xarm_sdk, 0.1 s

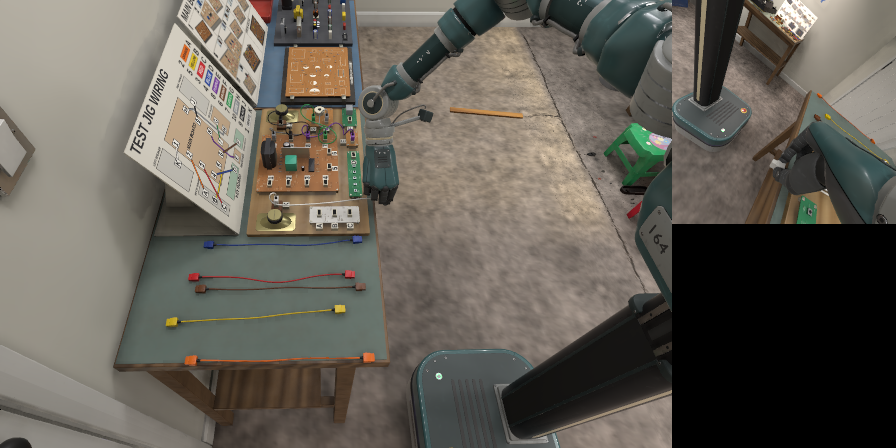R 337 -378 810, -3 1 -100, -4 100 1, 0, tips 16 39 124, 16 54 125, 7 44 68, -10 41 60, -21 40 55. Base. Camera 478 207 1550, -3 -57 -82, -100 3 1
arm.set_servo_cartesian([337.4, -378.2, 810.1, 179.4, -1.8, -177.7])
arm.set_gripper_position(0)
arm.move_thumb(16.4, 38.8, 124.2)
arm.move_index(16.3, 53.8, 125.2)
arm.move_middle(6.7, 44.0, 67.9)
arm.move_ring(-10.4, 41.1, 60.3)
arm.move_little(-21.4, 40.3, 54.6)
base.move(0.0, 0.0, 0.0)

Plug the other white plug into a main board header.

arm.set_servo_cartesian([331.6, -377.4, 810.4, 179.7, -0.3, -178.2])
arm.move_thumb(17.1, 42.7, 123.1)
arm.move_index(16.6, 50.0, 124.0)
arm.move_middle(6.7, 43.9, 67.5)
arm.move_ring(-10.1, 41.1, 60.9)
arm.move_little(-20.8, 40.3, 54.3)
